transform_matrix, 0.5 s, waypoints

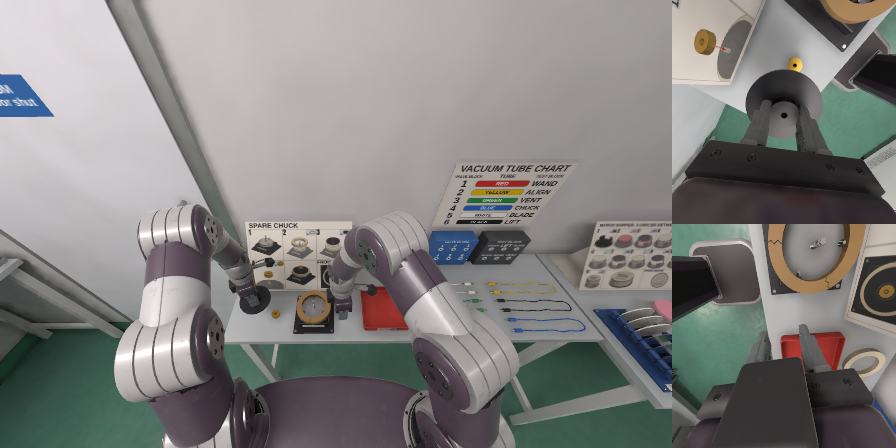R 373 -15 994, 0 -1 -100, 99 12 0, 42. L 411 288 1000, 0 -1 -100, -92 -40 0, 37. Base. Camera 25 2 1713, 73 0 -69, 1 -100 0
right matrix: -0.121 0.993 -0.001 0.373 0.993 0.121 -0.013 -0.015 -0.013 -0.003 -1.000 0.994; gripper: 0.042
left matrix: 0.398 -0.917 0.000 0.411 -0.917 -0.398 -0.010 0.288 0.009 0.004 -1.000 1.000; gripper: 0.037
base: 0.000 0.000 0.000

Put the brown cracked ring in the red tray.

right matrix: -0.168 0.986 -0.004 0.370 0.986 0.168 -0.001 0.075 0.000 -0.004 -1.000 0.966
left matrix: 0.398 -0.917 0.001 0.410 -0.917 -0.398 -0.001 0.322 0.001 0.000 -1.000 1.000; gripper: 0.000
